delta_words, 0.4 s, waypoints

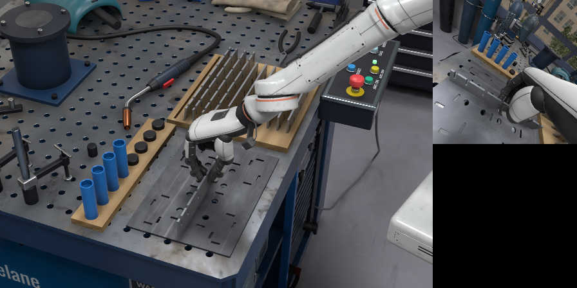R -20 1078 1206, -5 100 0, -92 -5 38, 9, tips 21 52 176, 34 81 178, 9 82 178, -14 59 86, -31 56 78. Base. Camera 1129, 0 63 77, 100 0 0

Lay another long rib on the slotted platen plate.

R up 37 away 8 open 1t500500500i499501500m500500500r500497507l500500506 B500500500
